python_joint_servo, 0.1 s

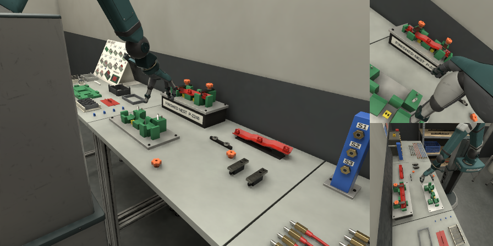R joints 78 26 123 -5 14, 192 -497 144, 15 3 -99, 2 -100 -3, 96, tips 15 -12 123, 21 102 126, 4 104 126. Torso joints 736. Base. Camera -564 -24 445, 71 -57 -42, -62 -79 3
arm.servo_j([1.356, 0.458, 2.138, -0.085, 0.251])
arm.gripper.move(0.096)
arm.move_thumb(0.015, -0.012, 0.123)
arm.move_index(0.021, 0.102, 0.126)
arm.move_middle(0.004, 0.104, 0.126)
torso.move(0.736)
base.move(0.000, 0.000, 0.000)

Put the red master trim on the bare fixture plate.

arm.servo_j([1.357, 0.458, 2.139, -0.086, 0.250])
arm.move_thumb(0.016, -0.012, 0.124)
arm.move_index(0.021, 0.105, 0.125)
arm.move_middle(0.004, 0.107, 0.126)
base.move(-0.001, 0.000, -0.001)
